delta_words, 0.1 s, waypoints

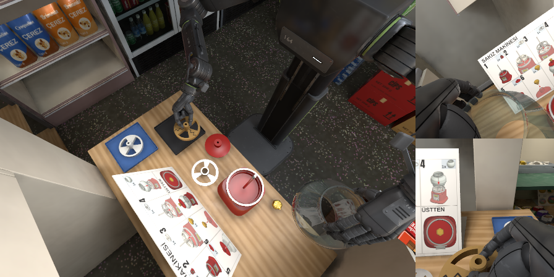R -87 658 346, 19 77 -61, -95 0 -30, 8, tips 14 25 104, 14 53 105, 6 38 53, -9 36 47, -18 35 43. L 276 429 28, -9 99 10, 72 0 69, 81, tips 13 13 102, 19 -95 101, 4 -94 105, -10 -90 103, -24 -87 87. Base. Camera 1667, -1 92 40, 100 1 0

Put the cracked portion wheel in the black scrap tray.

R left 42 down 81 away 47 cw 2 close 8t501517494i502483494m500500500r501499501l500500500 L right 0t497484502i500514504m500516502r501508502l500500500 B500500500
